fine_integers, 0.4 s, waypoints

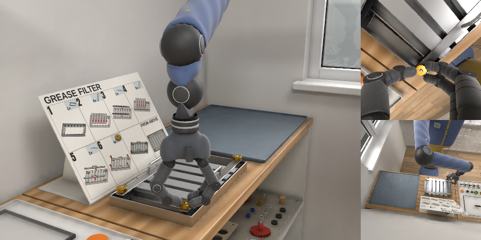R 517 270 45, 0 0 -100, -72 -70 0, 15, tips 0 -20 159, 15 17 160, -15 17 161. Base. Camera 56 973 488, 54 -80 -28, -83 -56 -1
51696,26974,4505,-28926,12251,-41,1499,0,-2046,15868,1517,1745,16046,-1517,1662,16072,0,0,0

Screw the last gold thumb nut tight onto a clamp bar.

51650,26966,4515,-25837,17880,-14,99,0,-775,15218,1517,562,15408,-1517,480,15437,4,11,8
